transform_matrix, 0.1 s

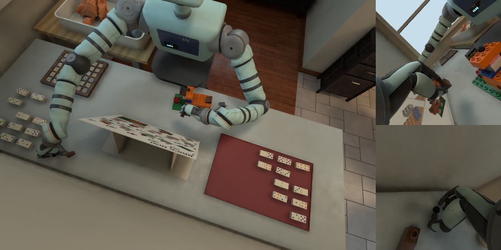R 753 -385 740, 6 0 -100, 60 -80 3, 14, tips 15 21 91, 14 59 92, 5 36 62. L 421 119 869, -10 -42 -90, 1 91 -42, 4, tips 14 -28 104, 15 -50 105, 6 -38 53. Base. Camera 777 199 1597, -39 -6 -92, -30 95 6
right matrix: 0.800 0.597 0.061 0.753 0.598 -0.802 0.003 -0.385 0.050 0.034 -0.998 0.740; gripper: 0.014; thumb: 0.015 0.021 0.091; index: 0.014 0.059 0.092; middle: 0.005 0.036 0.062
left matrix: -0.995 0.014 -0.099 0.421 0.054 0.908 -0.416 0.119 0.084 -0.420 -0.904 0.869; gripper: 0.004; thumb: 0.014 -0.028 0.104; index: 0.015 -0.050 0.105; middle: 0.006 -0.038 0.053
base: 0.000 0.000 0.000

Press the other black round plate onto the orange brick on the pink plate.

right matrix: 0.800 0.596 0.060 0.753 0.597 -0.802 0.003 -0.386 0.050 0.034 -0.998 0.738; thumb: 0.015 0.020 0.091
left matrix: -0.995 0.014 -0.099 0.421 0.054 0.908 -0.416 0.119 0.084 -0.419 -0.904 0.869; gripper: 0.000; thumb: 0.016 -0.042 0.099; index: 0.016 -0.034 0.099
